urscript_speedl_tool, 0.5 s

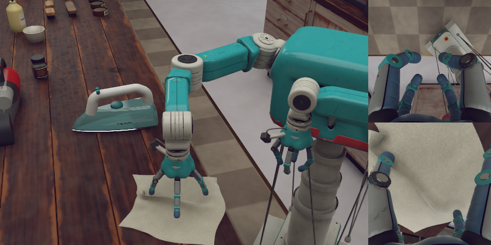R -12 786 824, 1 100 0, 100 -1 -2, 126, tips 0 -70 124, 95 0 110, 0 72 124, -95 0 110. L 288 729 868, 0 100 0, -88 0 48, 40, tips 0 27 123, 26 0 123, 0 -26 123, -26 0 123. Camera 819, 0 57 82, 100 0 0

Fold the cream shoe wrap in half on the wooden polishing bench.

speedl(in_tool([0.101, -0.095, -0.023, 0.01, 0.00, 0.04]), a=5) # right
rq_move(58) # right
set_thumb([0.000, 0.029, -0.001]) # right
set_index([0.000, 0.000, 0.000]) # right
set_middle([0.000, -0.039, -0.001]) # right
set_ring([0.000, 0.000, 0.000]) # right
speedl(in_tool([0.000, 0.000, 0.000, 0.00, 0.00, 0.00]), a=5) # left
rq_move(173) # left
set_thumb([0.000, 0.000, 0.000]) # left
set_index([0.000, 0.000, 0.000]) # left
set_middle([0.000, 0.000, 0.000]) # left
set_ring([0.000, 0.000, 0.000]) # left
